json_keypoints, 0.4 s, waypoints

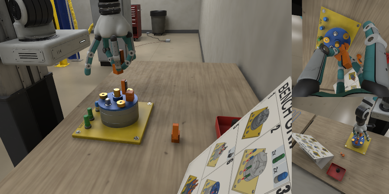R 417 -132 200, 3 3 -100, 82 -57 1, 19, tips 0 -17 146, 89 -29 145, 9 15 146, -9 16 145, -89 -29 145. Base. Camera 626 -697 392, -19 87 -46, 98 20 -4
{"arm": {"points": [414.2, -135.0, 320.0, 401.2, -120.7, 199.9, 433.5, -142.9, 200.2], "thumb": [0.0, -16.7, 145.6], "index": [89.2, -29.0, 145.2], "middle": [9.5, 15.2, 145.9], "ring": [-9.3, 15.6, 145.2], "little": [-88.9, -28.8, 145.1]}, "base": [0.0, 0.0, 0.000]}

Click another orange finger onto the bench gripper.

{"arm": {"points": [384.3, -178.8, 277.9, 376.9, -169.9, 157.9, 398.1, -182.2, 158.1], "thumb": [0.0, 14.7, 120.9], "index": [89.1, -28.4, 144.7], "middle": [-2.7, -13.5, 125.0], "ring": [2.6, -10.1, 127.2], "little": [-89.9, -29.3, 144.9]}}
